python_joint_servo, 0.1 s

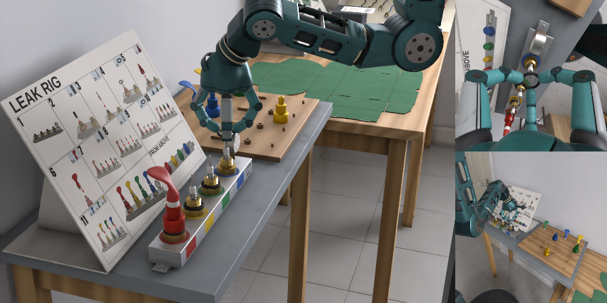R joints -14 -5 114 -24 -77 -144, 401 38 94, 0 0 -100, -92 39 0, 28, tips 0 -23 136, 19 11 137, -19 11 137. Torso joints 842. Base. Camera 262 1167 605, 11 -90 -43, -99 -12 0
arm.servo_j([-0.250, -0.086, 1.993, -0.412, -1.337, -2.515])
arm.gripper.move(0.028)
arm.move_thumb(0.000, -0.023, 0.136)
arm.move_index(0.019, 0.011, 0.137)
arm.move_middle(-0.019, 0.011, 0.137)
torso.move(0.842)
base.move(0.000, 0.000, 0.000)

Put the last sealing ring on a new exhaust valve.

arm.servo_j([-0.250, -0.088, 1.993, -0.412, -1.335, -2.514])
arm.gripper.move(0.013)
arm.move_thumb(0.000, -0.021, 0.135)
arm.move_index(0.017, 0.008, 0.135)
arm.move_middle(-0.016, 0.008, 0.135)
